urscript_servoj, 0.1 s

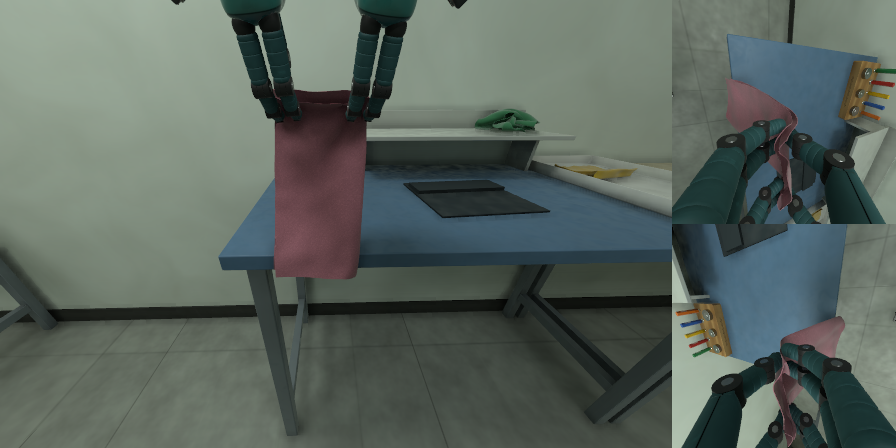R joints 90 41 -57 102 67 -92 -107, 525 -32 1059, 45 10 -89, -89 -3 -45, 0, tips 0 -8 146, 12 5 147, -12 6 149. L joints 89 46 -57 106 68 -92 -104, 520 63 1059, 45 -8 -89, 89 3 45, 0, tips 0 7 146, 12 -6 148, -12 -6 148. Torso joints 481. Base. Head 0 28. Camera 199 0 1063, 88 0 -48, 0 -100 0
servoj([1.5709, 0.7140, -0.9898, 1.7795, 1.1699, -1.6105, -1.8749]) # right
rq_move(255) # right
set_thumb([0.000, -0.008, 0.146]) # right
set_index([0.012, 0.005, 0.147]) # right
set_middle([-0.012, 0.006, 0.149]) # right
servoj([1.5608, 0.8014, -0.9995, 1.8486, 1.1935, -1.6073, -1.8150]) # left
rq_move(255) # left
set_thumb([0.000, 0.007, 0.146]) # left
set_index([0.012, -0.006, 0.148]) # left
set_middle([-0.012, -0.006, 0.148]) # left
set_torso([0.481])
set_base([0.000, 0.000, 0.0000])
set_head([0.0000, 0.4973])

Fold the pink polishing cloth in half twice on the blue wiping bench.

servoj([1.5662, 0.6862, -0.9986, 1.6667, 1.1869, -1.5846, -1.9434]) # right
set_thumb([0.000, 0.008, 0.138]) # right
set_index([0.012, -0.006, 0.142]) # right
set_middle([-0.012, -0.010, 0.141]) # right
servoj([1.5555, 0.7750, -1.0083, 1.7380, 1.2126, -1.5816, -1.8930]) # left
set_thumb([0.000, -0.010, 0.139]) # left
set_index([0.012, 0.007, 0.142]) # left
set_middle([-0.012, 0.007, 0.142]) # left
